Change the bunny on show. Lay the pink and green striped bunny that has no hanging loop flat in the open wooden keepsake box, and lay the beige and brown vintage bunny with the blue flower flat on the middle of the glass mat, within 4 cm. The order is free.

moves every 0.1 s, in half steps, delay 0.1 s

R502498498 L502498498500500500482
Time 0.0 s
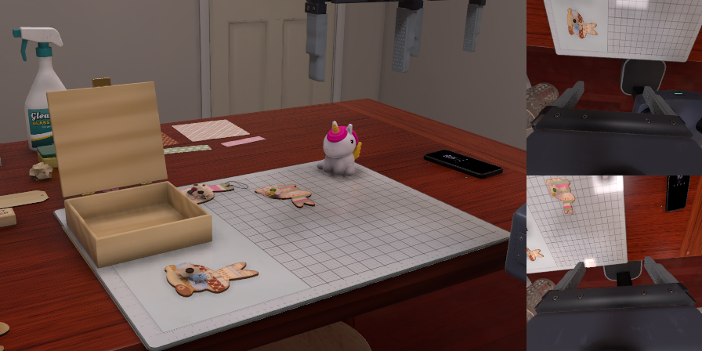C520 R573541506500600500587500549110e645459487 L529537435500600500588500548110e576452378

L496506500
L484520503500498500500
R502500500 L466542507500496500500
L448562508500494500500
L438574509500492500500
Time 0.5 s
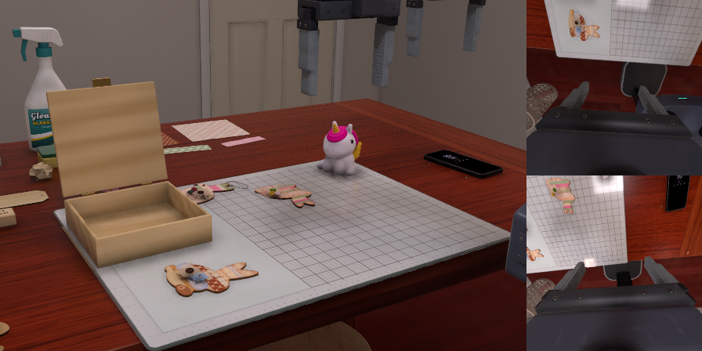C520 R573541506500600500587500549110e645459487 L524543436501600500587499550092e572451382

L434580509500492502500
R504498498 L432582509502492502500
L431582511502492502500
L427582513500492502500
L427580517500492502500
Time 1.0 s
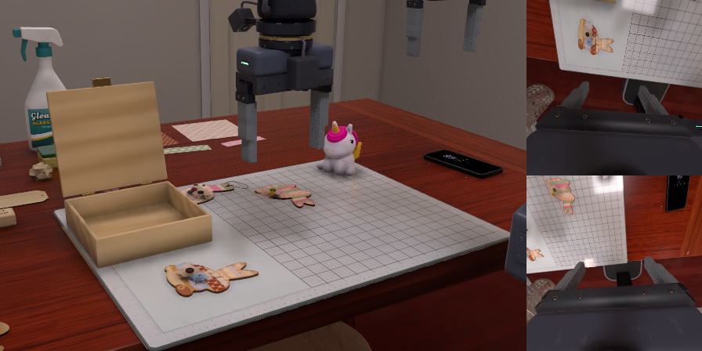C520 R573541506500600500587500549110e645459487 L506565439501600500583499556092e554453400

L427580515500492502500
L427586515500490502500
L431584515502492502500
L429584515502492502500
L437576513502492502500
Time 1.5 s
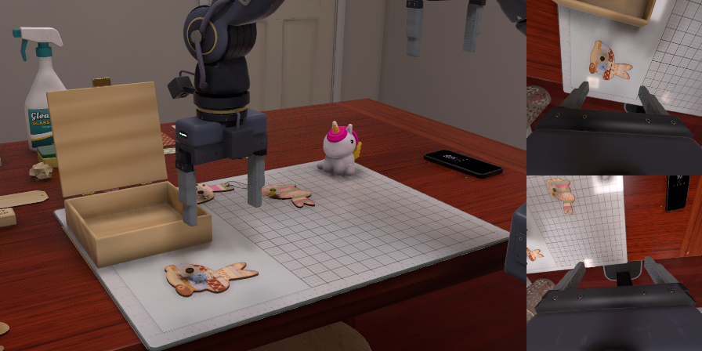C520 R573541506500600500587500549110e645459487 L487587443501600500579499562092e533467416

L448568510500492502500
L466556509
L484542507
L496524506
L502508502
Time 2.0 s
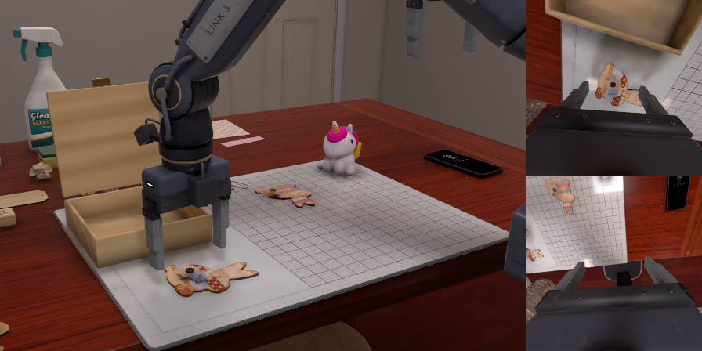C520 R573541506500600500587500549110e645459487 L476602445500600500576500565092e521482422

hold
hold
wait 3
L504496498
hold
hold
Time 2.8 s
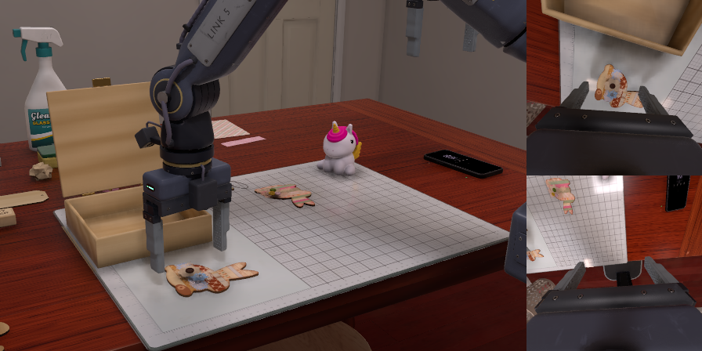C520 R573541506500600500587500549110e645459487 L477603445500600500576500565092e520483423

hold
L500508500
L500518498
L500524498
L498522498
L500516500
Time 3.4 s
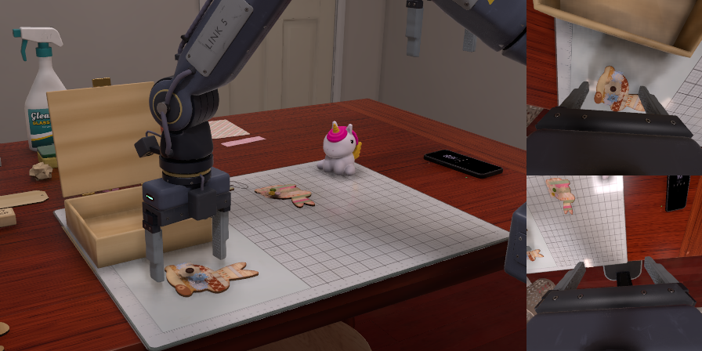C520 R573541506500600500587500549110e645459487 L476607445500600500576500565092e519485423

L502510502
hold
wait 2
L502498498500500500460
L502498498500500500460
L502498498500500500460
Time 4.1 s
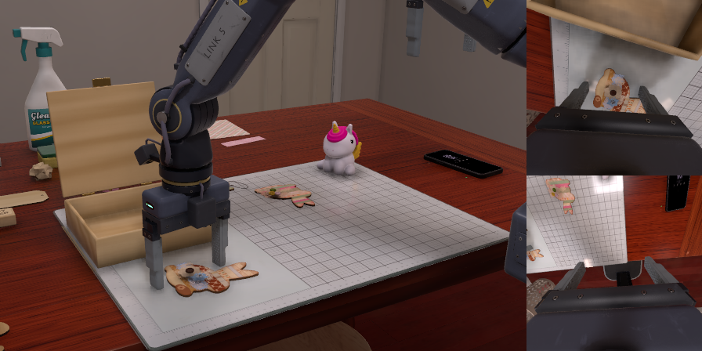C520 R573541506500600500587500549110e645459487 L476609445500600500576500565092e518487424

hold
L502498500500500500469
hold
hold
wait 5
L504480500
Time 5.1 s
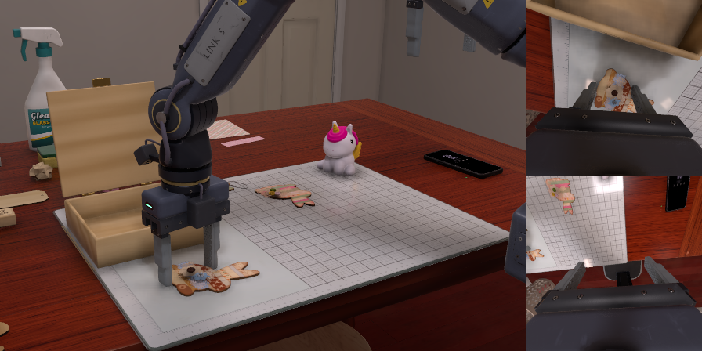C520 R573541506500600500587500549110e645459487 L476609445500600500576500565065e518487424

L506462504500502500500
L523448519500506500500
L545446536500510500500
L566458551500512500500
L580476559500512500500
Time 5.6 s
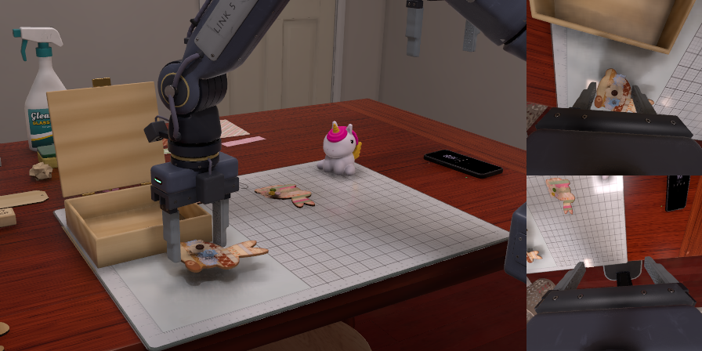C520 R573541506500600500587500549110e645459487 L480600449500600500578500562065e523480424

L579488569500512500500
L567492579500512500500
L548496588500512500500
L528500585500510500500
L516502585500510500500
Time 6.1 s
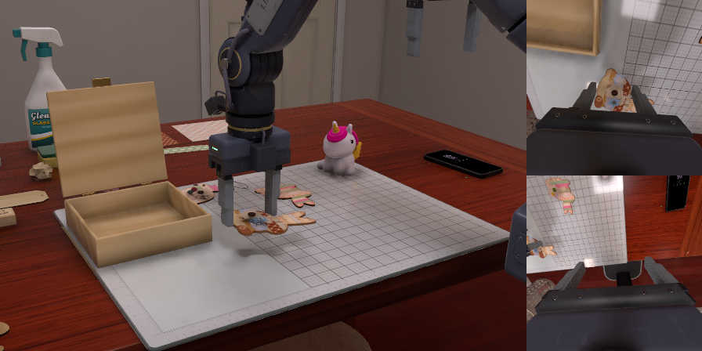C520 R573541506500600500587500549110e645459487 L497597468500600500585500553065e530475434

L511504579502510500500
L509510570502508500500
L508516556500508500500
L506526542500506500500
L505532528500506500500
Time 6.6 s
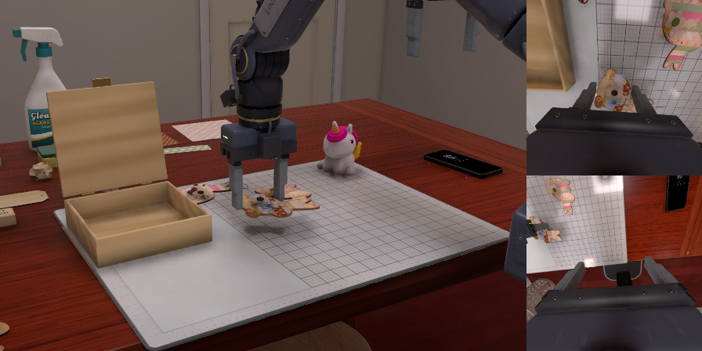C520 R573541506500600500587500549110e645459487 L500599487500600500589500546065e531482445

L503532514502504500500
L502528506
L500522502
L500516500
hold
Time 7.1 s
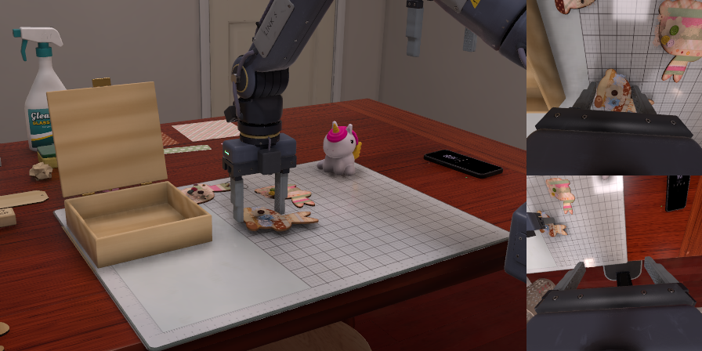C520 R573541506500600500587500549110e645459487 L500607492501600500590499544065e529489450

hold
hold
L502498500500500500518
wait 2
L502498498
hold
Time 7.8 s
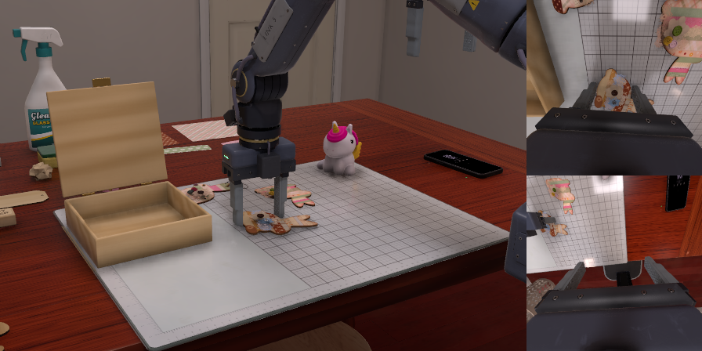C520 R573541506500600500587500549110e645459487 L500609492501600500590499544070e529489450

hold
L502490500
L502476502
L509462516
L518454541
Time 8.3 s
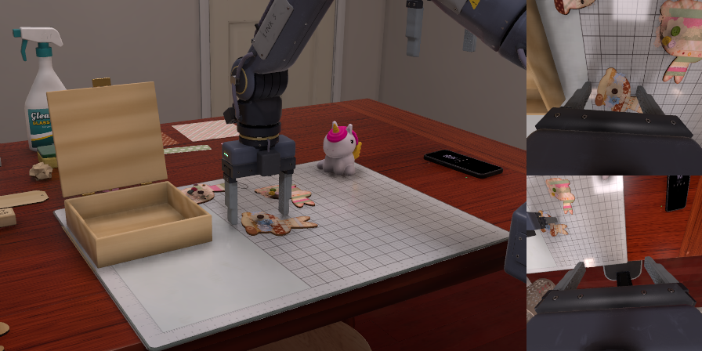C520 R573541506500600500587500549110e645459487 L500607492501600500590499544083e529488450

L527458565500496502500
L531468581500494502500
L533482583498492500519
L533488583500490500500
L533496581500490500500
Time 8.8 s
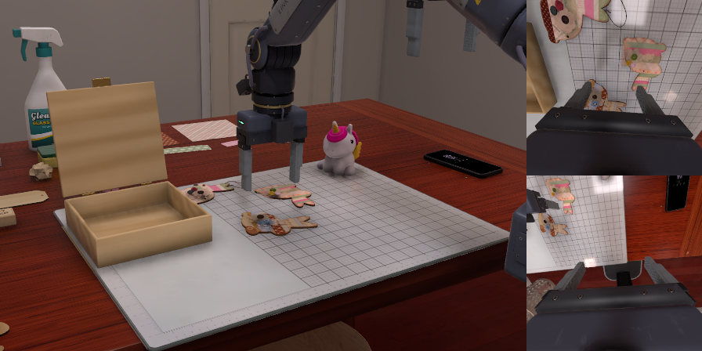C520 R573541506500600500587500549110e645459487 L506598508500600500588500547083e536488457

L527504569500494500500
L520514549500496500500
L509520522
L504520504
hold
